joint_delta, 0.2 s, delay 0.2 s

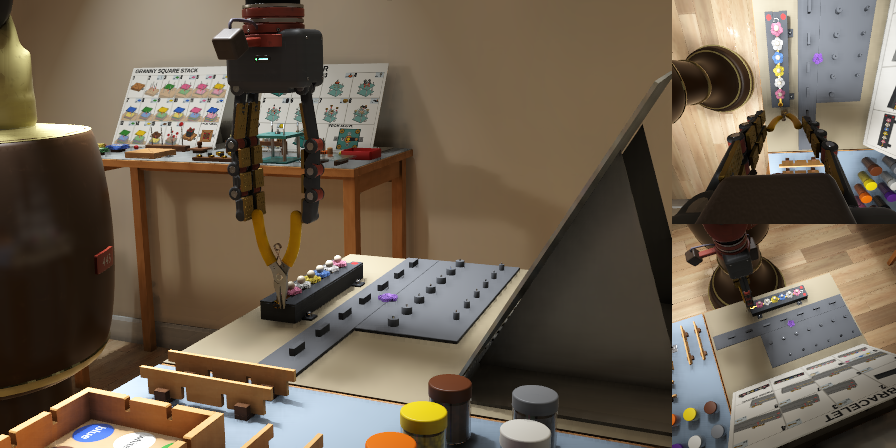R joints 27 12 37 95 0 37 -97, 498 -236 137, 0 0 -100, 94 -34 0, 59. Torso joints 255. Camera 636 -1063 287, -9 97 -21, 100 9 -2

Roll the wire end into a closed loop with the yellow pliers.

R499495498502497504507499
